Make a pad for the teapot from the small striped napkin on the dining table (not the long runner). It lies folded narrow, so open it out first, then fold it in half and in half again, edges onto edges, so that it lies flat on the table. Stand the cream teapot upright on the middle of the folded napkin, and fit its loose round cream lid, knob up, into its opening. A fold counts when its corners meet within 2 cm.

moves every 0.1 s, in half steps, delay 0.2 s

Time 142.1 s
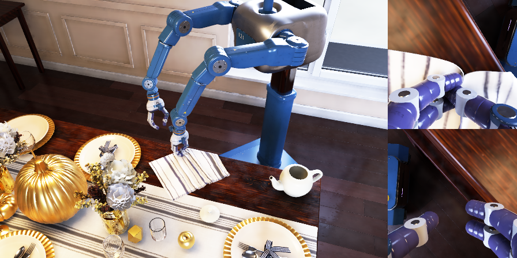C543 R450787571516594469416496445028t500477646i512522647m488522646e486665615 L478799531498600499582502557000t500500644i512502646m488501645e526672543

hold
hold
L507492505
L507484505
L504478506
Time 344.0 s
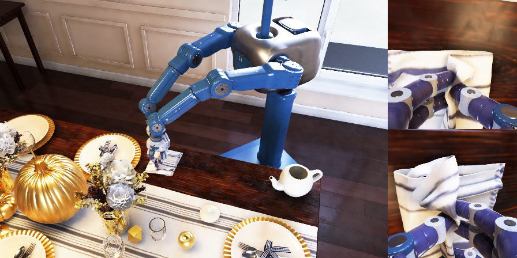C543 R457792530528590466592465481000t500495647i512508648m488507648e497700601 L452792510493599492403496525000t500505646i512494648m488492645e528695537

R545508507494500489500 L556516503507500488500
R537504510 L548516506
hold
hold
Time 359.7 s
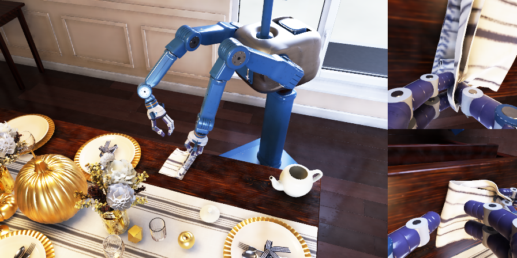C543 R460777545539585466587454483024t500479645i512520646m488520646e496679607 L493790525474595516407471523000t500507646i512495647m488496648e541659535

hold
hold
hold
hold
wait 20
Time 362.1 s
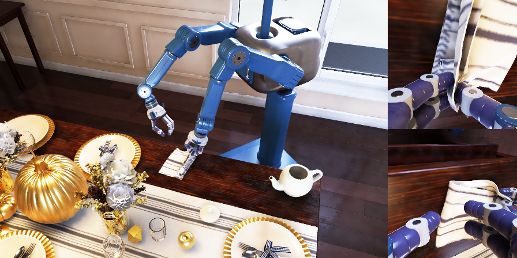C543 R460777545539585466587454483024t500479645i512520646m488520646e496679607 L493790525474595516407471523000t500507646i512495647m488496648e541659535

hold
hold
hold
hold
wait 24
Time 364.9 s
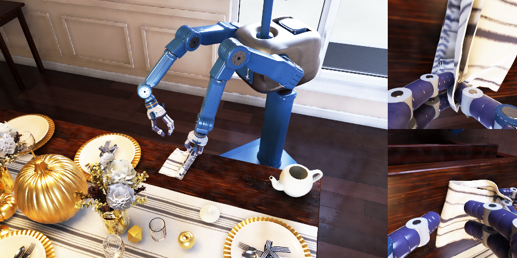C543 R460777545539585466587454483024t500479645i512520646m488520646e496679607 L493790525474595516407471523000t500507646i512495647m488496648e541659535

hold
hold
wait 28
L508506508503500508500
L511510505506500516500
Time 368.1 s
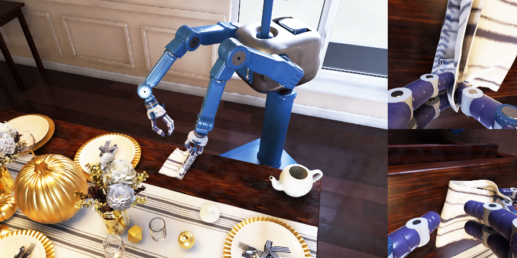C543 R460777545539585466587454483024t500479645i512520646m488520646e496679607 L493790525474595516407471523000t500507646i512495647m488496648e541659535

L514512502507500518500
L513514501508500521500
L512518503507498523500
L510520502507498523500
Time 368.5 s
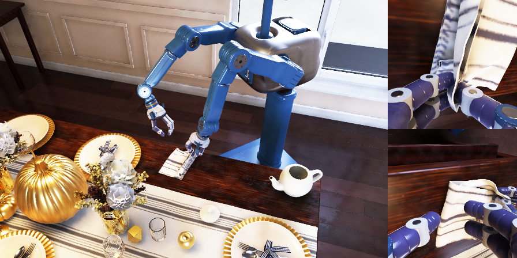C543 R460777545539585466587454483024t500479645i512520646m488520646e496679607 L493791524464591520411461521000t500507646i512495647m488496648e543661527

L508522501506500522500
L503520499503500519500
L503512499501500512500
hold
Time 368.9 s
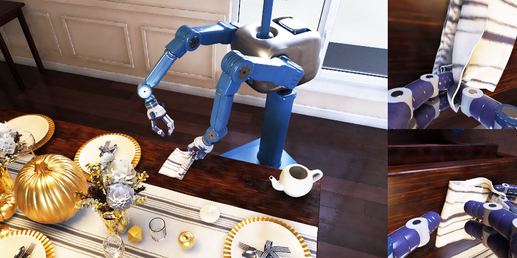C543 R460777545539585466587454483024t500479645i512520646m488520646e496679607 L493796524449583524419445518000t500507646i512495647m488496648e544668519

hold
hold
hold
hold
